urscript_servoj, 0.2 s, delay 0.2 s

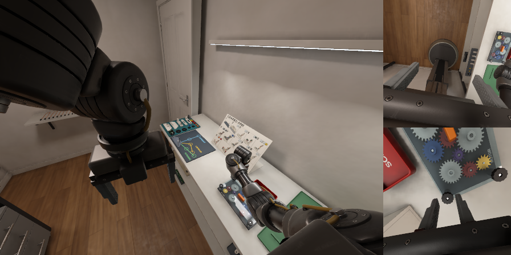R joints 23 19 0 72 71 -109 110, 487 -492 67, 0 0 -100, 14 99 0, 33. L joints 141 4 -93 119 -60 43 -144, 317 -1 537, 0 0 -100, 0 -100 0, 110. Torso joints 935. Base. Head -23 34. Camera 132 -34 799, 76 -32 -57, -39 -92 0
servoj([0.4035, 0.3382, 0.0032, 1.2631, 1.2307, -1.8973, 1.9280]) # right
rq_move(178) # right
servoj([2.4658, 0.0631, -1.6275, 2.0782, -1.0409, 0.7581, -2.5066]) # left
rq_move(0) # left
set_torso([0.935])
set_base([0.000, 0.000, 0.0000])
set_head([-0.3985, 0.6006])

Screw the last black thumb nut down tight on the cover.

servoj([0.2418, 0.4029, 0.0711, 1.4763, 1.1055, -1.9867, 1.9952]) # right
rq_move(115) # right
servoj([2.4652, 0.0621, -1.6262, 2.0808, -1.0400, 0.7560, -2.5028]) # left
set_base([0.000, 0.000, -0.0001])
